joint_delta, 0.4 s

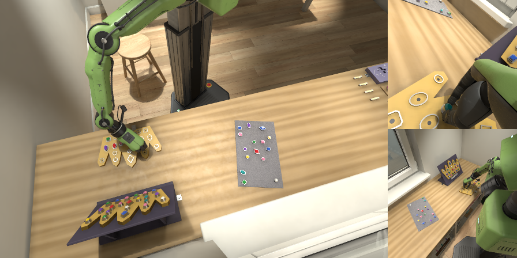R joints -56 73 59 40 71, 191 -614 29, -1 9 -100, 99 12 1, 4, tips 16 33 124, 16 60 126, 7 44 67, -10 41 59. Torso joints 726. Base. Camera 579 -661 882, -29 30 -91, 71 71 0

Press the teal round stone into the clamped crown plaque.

R505494504485491497t500507498i500493498m500500500r500500501 B500500500
